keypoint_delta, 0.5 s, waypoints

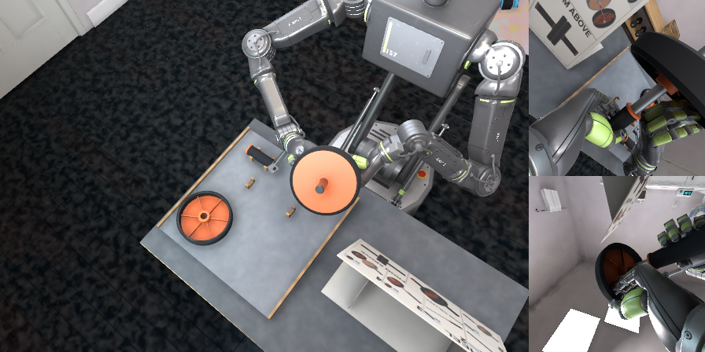R 7 883 463, -26 -82 -51, 79 12 -60, 3, tips 15 36 124, 20 54 125, 4 54 125, -13 56 120, -27 52 108. L 101 979 495, -93 23 28, 8 -63 77, 26, tips 14 -26 124, 20 -66 125, 4 -67 125, -13 -66 122, -28 -63 109. Base. Camera 1156, -8 89 44, 100 8 0

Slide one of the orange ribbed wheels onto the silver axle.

R490499504522501488515502495t507533484i500486494m500496498r501497499l500500500 L500499499498509488501490512t501468488i500519494m501511496r501505499l500500500 B500500500
